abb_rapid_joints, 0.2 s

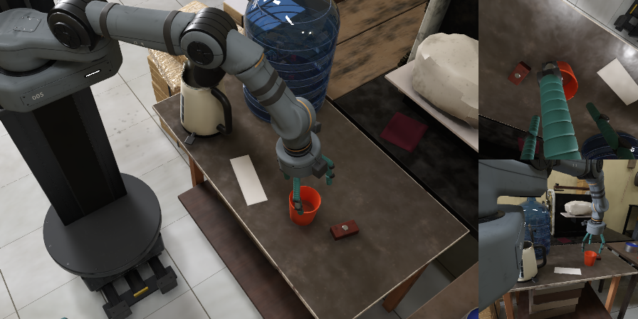R joints -48 13 76 63 3 36 36, 564 445 122, 7 19 -98, -33 -92 -20, 112. Torso joints 815. Base. Camera 1021 -68 1138, -50 34 -80, 56 83 0
MoveAbsJ [-48.5,12.9,76.5,63.0,3.2,36.3,36.0], vmax, fine, tool0;
g_MoveTo 111.8;
Set_torso [814.7];
Set_base [0.0,0.0,0.0];

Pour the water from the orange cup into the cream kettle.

MoveAbsJ [-48.5,12.9,76.4,63.1,3.3,36.2,36.0], vmax, fine, tool0;
